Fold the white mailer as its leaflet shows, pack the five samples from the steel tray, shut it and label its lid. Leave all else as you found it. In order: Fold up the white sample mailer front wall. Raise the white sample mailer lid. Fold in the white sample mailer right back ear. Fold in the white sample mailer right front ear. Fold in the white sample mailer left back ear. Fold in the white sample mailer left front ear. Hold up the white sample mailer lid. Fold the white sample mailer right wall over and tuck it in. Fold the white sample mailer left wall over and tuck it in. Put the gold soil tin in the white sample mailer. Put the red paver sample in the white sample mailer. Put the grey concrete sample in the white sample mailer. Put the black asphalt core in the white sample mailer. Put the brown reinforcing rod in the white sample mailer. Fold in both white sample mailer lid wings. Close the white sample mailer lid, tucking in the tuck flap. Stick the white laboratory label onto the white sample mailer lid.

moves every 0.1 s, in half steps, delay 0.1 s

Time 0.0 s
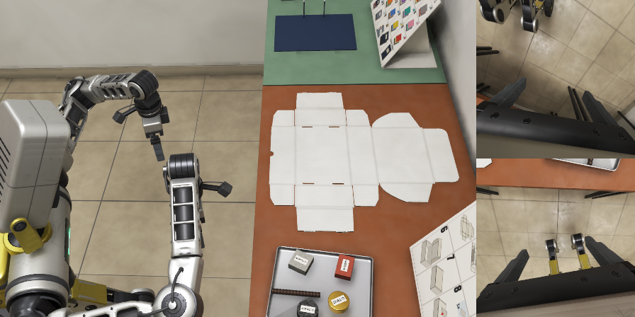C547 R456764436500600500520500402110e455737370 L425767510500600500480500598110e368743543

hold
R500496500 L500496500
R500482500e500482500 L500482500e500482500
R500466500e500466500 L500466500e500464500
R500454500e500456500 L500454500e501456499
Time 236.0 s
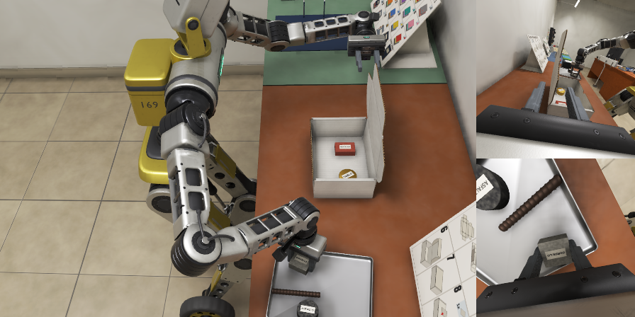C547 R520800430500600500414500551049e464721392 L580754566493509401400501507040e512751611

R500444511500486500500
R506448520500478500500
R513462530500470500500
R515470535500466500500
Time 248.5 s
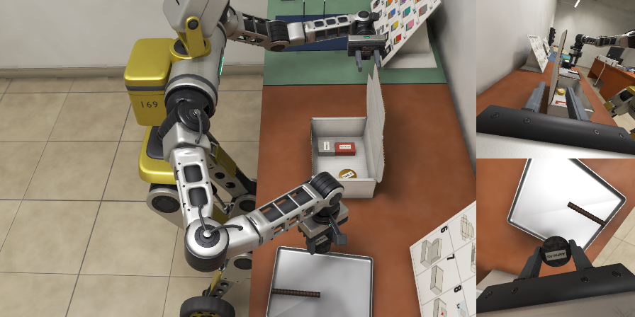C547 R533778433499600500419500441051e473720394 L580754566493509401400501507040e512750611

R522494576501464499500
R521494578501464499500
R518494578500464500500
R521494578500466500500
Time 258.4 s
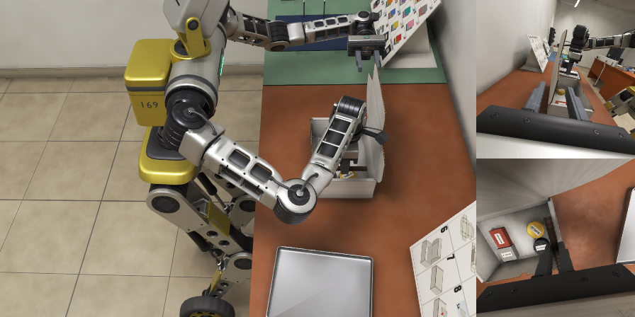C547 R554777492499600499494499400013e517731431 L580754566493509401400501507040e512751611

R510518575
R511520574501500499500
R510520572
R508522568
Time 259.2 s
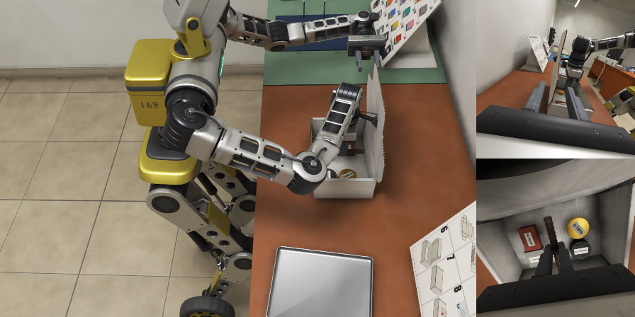C547 R557792515500600500494500400013e522737452 L580754566493509401400501507040e512751611

R500550500
R500542500
R499530499
R499516499
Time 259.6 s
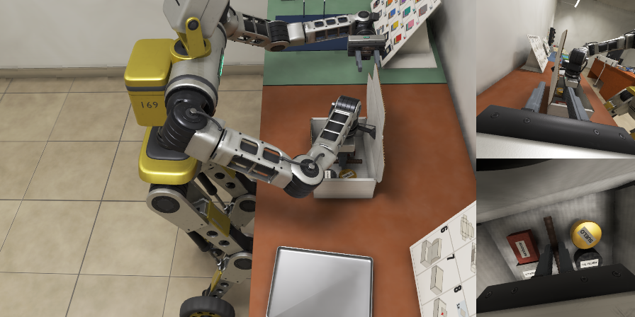C547 R556802515500600500494500400013e521741453 L580754566493509401400501507040e512751611

R500506500
R500502500500500500514
R500500500500500500511
hold
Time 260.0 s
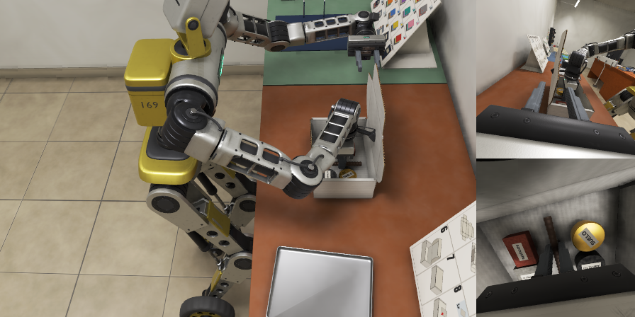C547 R556803515500600500494500400024e520741453 L580754566493509401400501507040e512751611

hold
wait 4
R500480500e500498500
R500458500
R499448499
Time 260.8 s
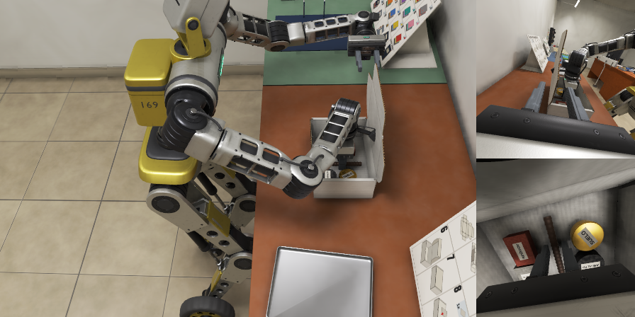C547 R557800515500600500494500400024e521740452 L580754566494509401400501507040e512751611

R497446497501500501500
R496438493503504503500
R493430487506506506500
R490436476510510510500
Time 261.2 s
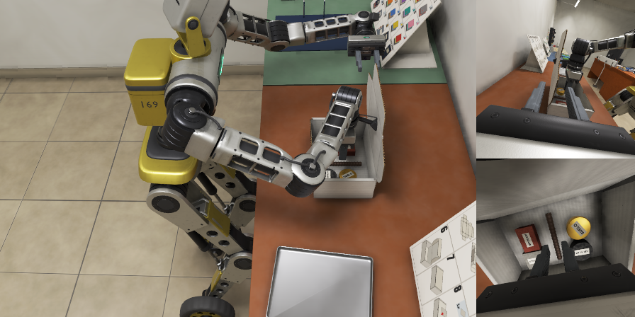C547 R556787514499600502492502400024e522735449 L580754566493509401400501507040e512751611

R489448463513514513504
R488460450515518516500
R489470443520520520500
R490474439523522520500
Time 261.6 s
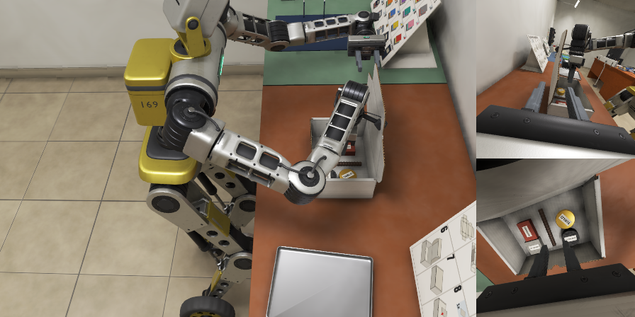C547 R553776505490599513480511403028e519734437 L580754566493509401400501507040e512751611

R490472439521522518504e466510440
R492474441521522518500
R495476446520522520500
R499482453520522520500
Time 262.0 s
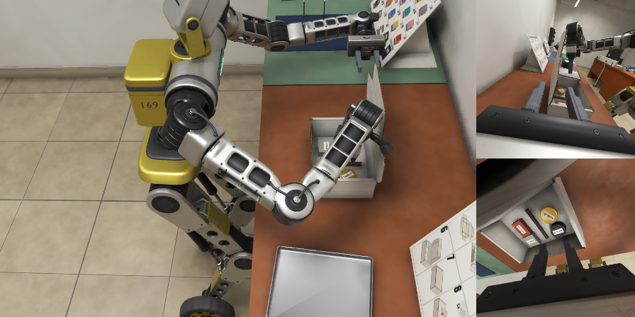C547 R551770492480593532462522410032e511735424 L580754566493509401400501507040e512751611

R500486460523522520500
R502488465523522520500
R502486465521522518500
R502486465521520518500
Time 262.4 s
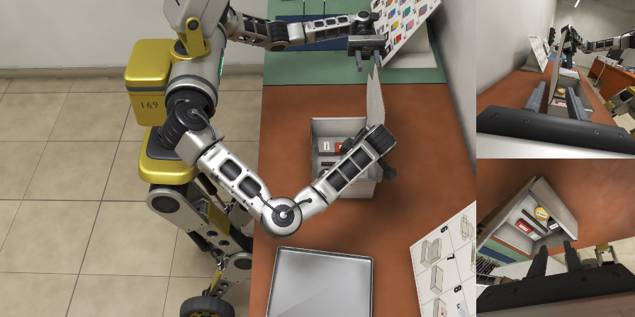C547 R551767483474582550444529422032e505737418 L580754566493509401400501507040e512751611

R502486465521520518500
R504486465520522520500
R503484463520522520504
R503484463521522518500
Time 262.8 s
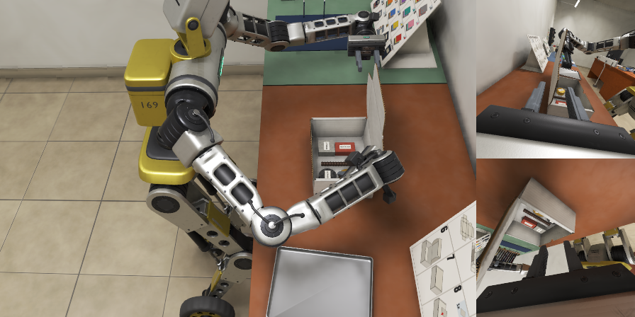C547 R552764476473569567428531438032e500738413 L580754566493509401400501507040e512751611

R504486465521522518500
R513488473521522518500
R521490482521522518500
R527490485521522518500
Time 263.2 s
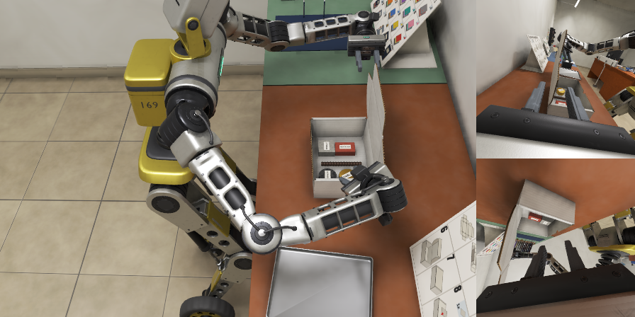C547 R554760469477554581415529456036e496739411 L580754566493509401400501507040e512751611

R526490483521520518500
R526490483523522520500
R526490483523522520500
R527488482521522518500
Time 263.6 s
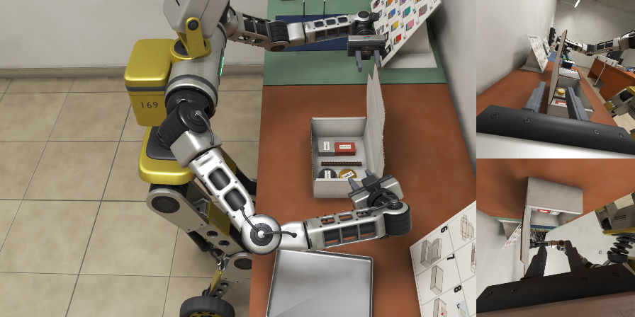C547 R560758465484536592406522475036e496741413 L580754566493509401400501507040e512751611

R528488483521522518504
R530490485521522518500
R534490489521522518500
R547490496520522520500
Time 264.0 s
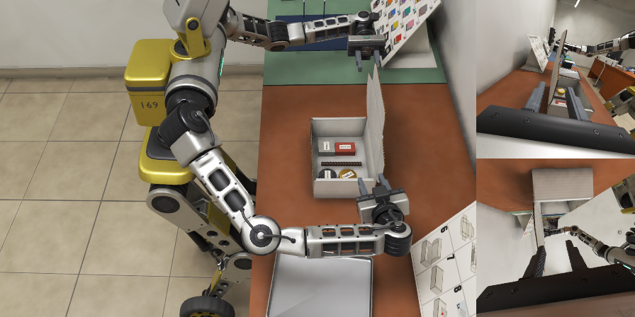C547 R566756461496519598401510494040e497743414 L580754566493509401400501507040e512751611

R554492503518520518500
R537496506513512510500
hold
R500500500500502500500
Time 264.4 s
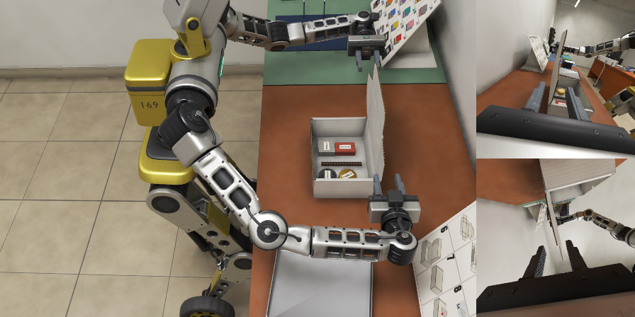C547 R575754461506508600400500506040e500744418 L580754566493509401400501507040e512751611

hold
hold
R498500518500500497496 L499500482501500499495
R497502537499500496500 L496502462
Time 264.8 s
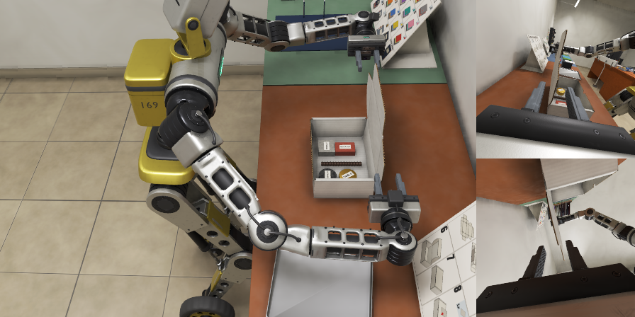C547 R574754463506508599400501506036e499744418 L580754564494509401400502507035e512751611

R500502545499500496495 L496504453500498500495
R503502545 L497502455499498499500
R501504544500500500495 L497502458499500499495
R501504538 L497504460
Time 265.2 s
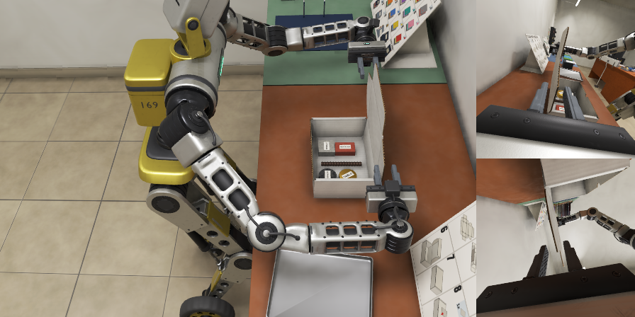C547 R575755473507509599400503506026e499747419 L579755554494509401400502506025e511755608

R501502530500500500495 L499504470500500500495
R501502521 L500502480
R500502511500500500495 L501500490500500500496
R501500504
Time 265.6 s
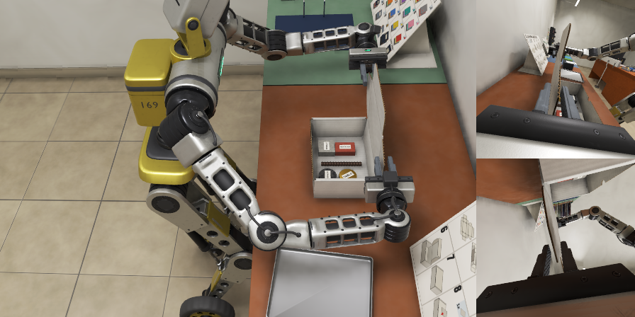C547 R575755477506509599400503506016e499748421 L579756550494509401400502506016e511756606

L500500500
R501500499500500500495 L499500501500500500495
hold
R500500500500500500497 L500500500500500500497
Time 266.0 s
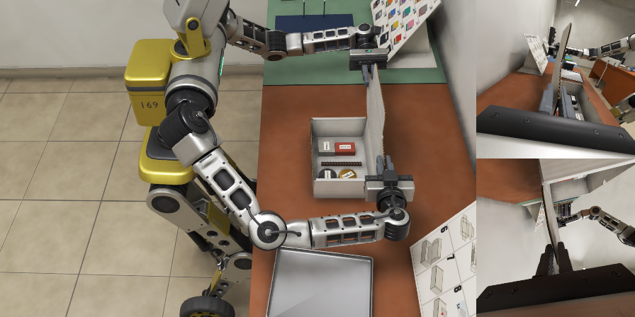C547 R575756478507509599400502506011e499748421 L579756550494509401400502506011e510756606

hold
R500500500500500500497 L500500500500500500497
hold
hold
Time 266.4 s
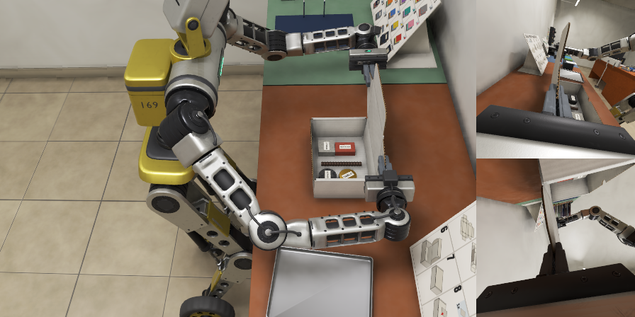C547 R575755478506509599400502506002e499748421 L579756550494509401400502506002e511756606

hold
hold
R500500500500500500505
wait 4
R497500500501508499500 L499498501500494500500
R494500500500514497500 L497498503500486500500
R493500499501518499500 L494498503501482499500
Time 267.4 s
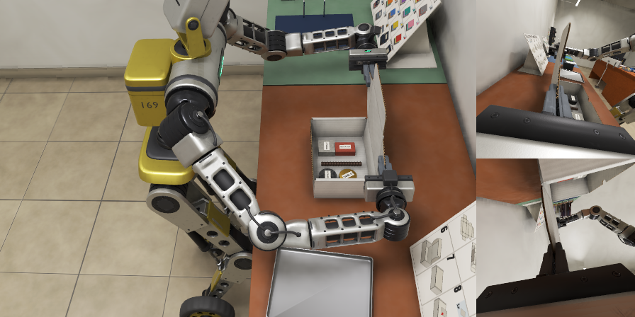C547 R575755478510509599401502510002e496749419 L579756550497509400400502503002e508758607

R493500499500520500500 L494498503500478500500
R493500499500524500500 L496500501500474500500
R493500501500528500500 L493500501500472500500
R493500501500528500500 L493498501501472501500
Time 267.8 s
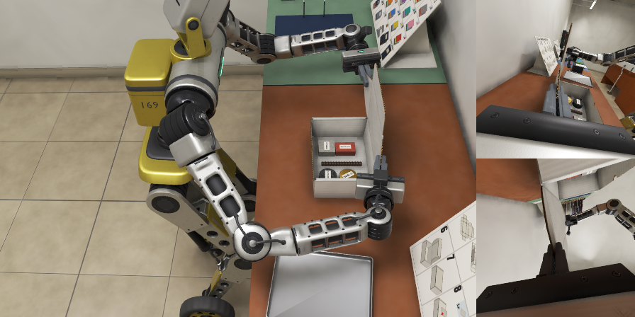C547 R573756478526508596404503526002e486752414 L578756550514508401401503486002e497764610

R492500500500528500500 L492498500501472501500
R492500500499528501500 L493500499501472501500e450512515
R493500501499528501500 L493502499501472501500e452510514
R493502501499528501500 L494502497501472501500e455510511
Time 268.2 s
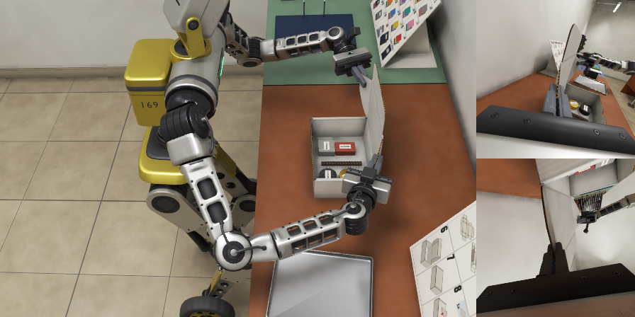C547 R572755479546508588411503546002e476753410 L576755549534508406406502466002e486767613

R493502501499528501500 L494500497501472501500
R494500503499526501500 L494500497501472501500
R494502503499526501500 L494500497503474500500
R494502503499528501500 L493500496503474500500
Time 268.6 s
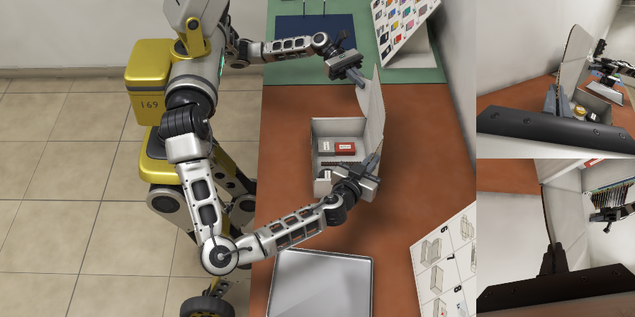C547 R570755479563508577423502563002e470751406 L575756549553508416415502447002e477769614

R494500506499528501500 L493502496501472501505
R496500507500526500500 L493502496501474501500
R496500504500524500500e533430470 L494500494501476501500
R496500504500526500500e530452485 L496500493501474501500
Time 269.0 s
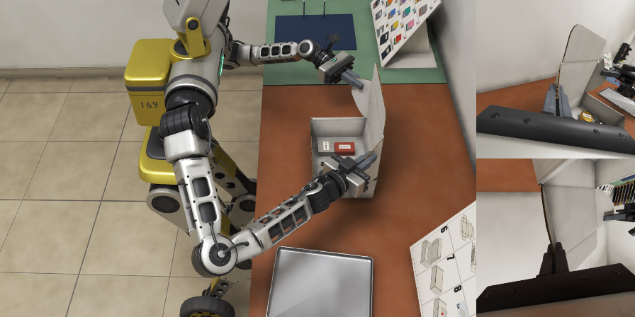C547 R569755481578507562438502578003e473738400 L573756548569508428428502431002e470771613

R497500503499526501500 L494500491500474500500
R497500503499524501500 L496500493500478500500
R497502503499520501500 L496500496500482500500
R499502501500512500500 L499500499500488500500
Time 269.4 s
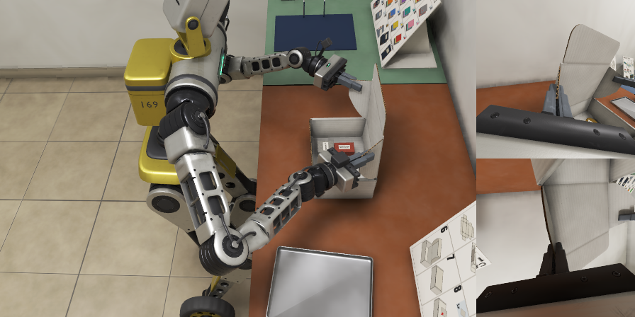C547 R568756482588508547453501588003e477736400 L573756547581509442442501419002e464777599

hold
hold
R501502499499502501507 L501498499493500487507e486504491
R501502499497504503500 L500496497486498474500e479502498
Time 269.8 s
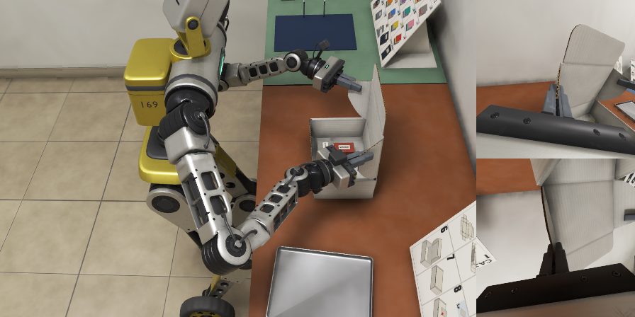C547 R568756482589508544456501590002e477736400 L572755546583508445444501417002e462778597

R501502501497506503500 L500494497482494470500e486492528
R501500501499508501500 L500494497483492472500
R500500503500510500500 L500494497485490473500
R500500503500512500500 L499496499487488476500
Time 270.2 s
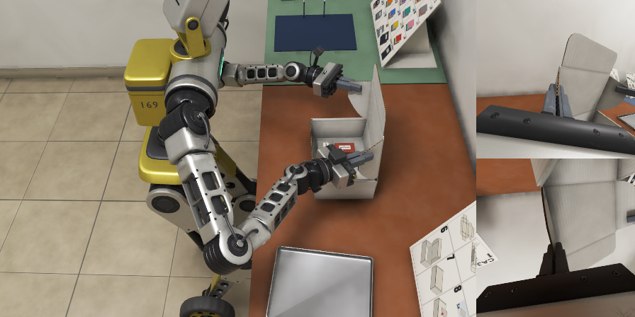C547 R568756482591509540460502592003e479737401 L572754546585484449449501414003e462775607

R500500506500514500500 L497496500489486480500e532474547
R499500504500518500500 L496498499492484483500e511498503
R497500506500520500500 L497498497496480490500e483522457
R496500504499522501500 L496500496499478496500e462534425
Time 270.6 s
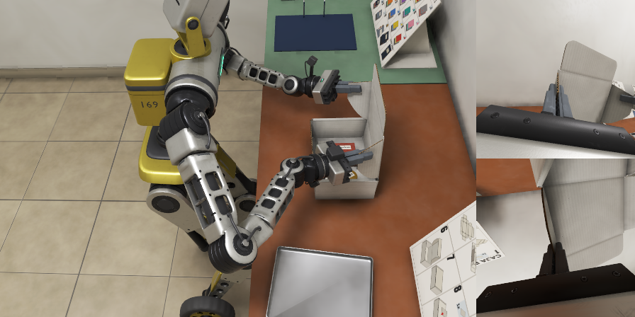C547 R568756483596508527473501596003e482742405 L572754545587469462460501408003e464774608

R497500506499522501500 L497502494500476503500e451534402
R497500506500522500500 L497502494500478506500e451528394
R497500503500514500500 L497502497501486504500e465516428
R499500501
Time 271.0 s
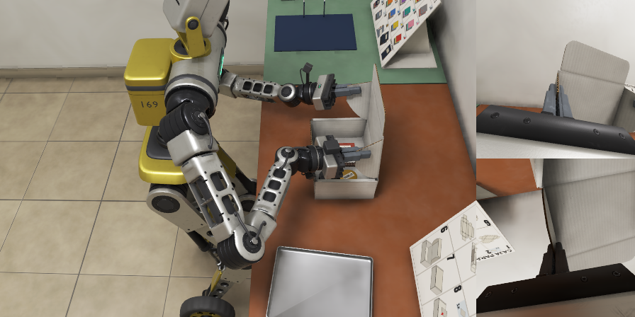C547 R567756484599509513487501599003e485748410 L571754544592471475474501404003e456779590

hold
hold
Le496500499
Le504498513
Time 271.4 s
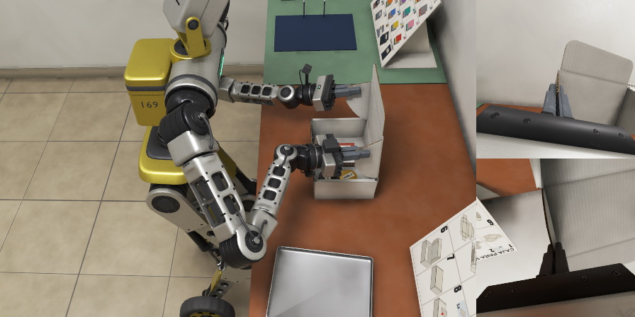C547 R567756484599509513487501599003e485747410 L571754544592471475474501403002e456779590

Le511496528
Le518492538
R499500501500504500500 L497502500501496504500e510494521
R494502503500514500500 L494504497501486513500e487506473
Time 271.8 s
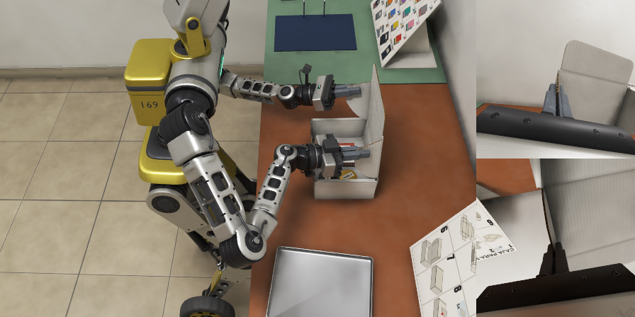C547 R567756484599509512488501599003e486748411 L571754544593472476475501403003e459778596

R493504504501522499500 L492506494503480517500e471512439
R493504504501522499500 L492508497503478520500
R492506503501518501500 L492508497501482518500
R489508503500516503500 L489512497501484518500
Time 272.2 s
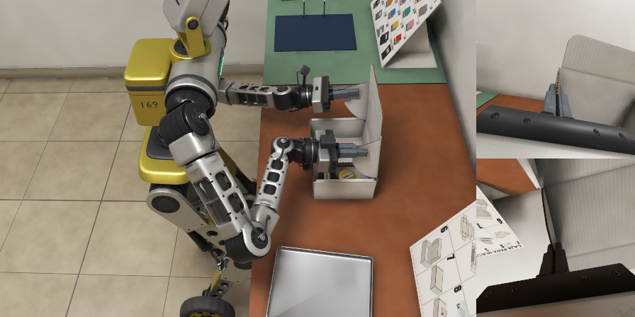C547 R566756485600508498502500600003e488754418 L569755543598484490490500401003e455780586

R484512504500516503500 L486516497500486520500
R483514503501514501500 L484518499498488518500e496502490
R482514501501510501500 L483518500499492516500e497500503
R483516500 L483520500497496514500e499498513
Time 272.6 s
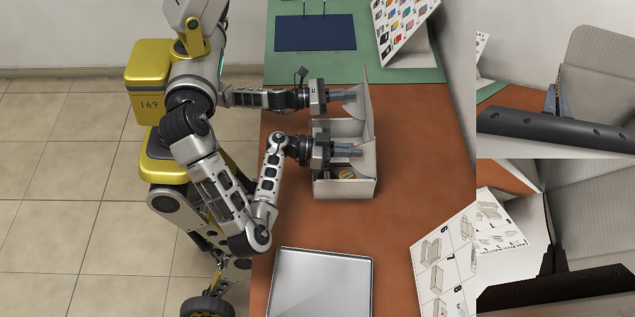C547 R562758486599507489511499599003e488759423 L566758543600495498498499400003e454780584

R483516500501502504500 L484520501499498513500e497498517
R483518500 L484520501499500513500
R484518499 L486522503499500513500
R484520499500500503500 L486522503499500510500e493496513
